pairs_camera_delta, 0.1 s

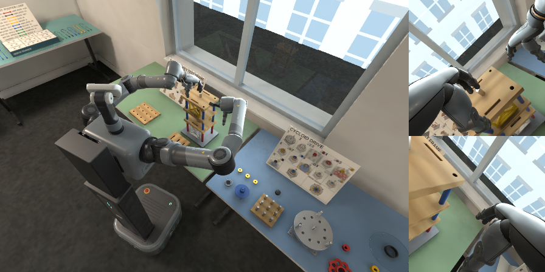R 142 -115 1262, -3 63 78, 46 -68 57, 96, tips 17 -13 122, 29 106 123, 6 107 125, -18 107 121. L -62 -253 1220, 0 60 80, -78 49 -37, 65, tips 17 -6 124, 27 -87 125, 6 -88 124, -13 -40 66. Base. Camera 1207, 3 -63 -78

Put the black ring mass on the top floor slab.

R: position x=+0 y=+0 z=+0 rotation rx=+0.0 ry=+0.0 rz=+0.0 | L: position x=-28 y=+36 z=-2 rotation rx=-0.6 ry=+5.5 rz=+7.8 grip=+1 thumb thumb_x=+0 thumb_y=+1 thumb_z=+0 index index_x=+0 index_y=+0 index_z=+0 middle middle_x=+0 middle_y=+0 middle_z=+0 ring ring_x=+0 ring_y=+0 ring_z=+1 | base forward=+0 left=+0 turn_left=+0.0
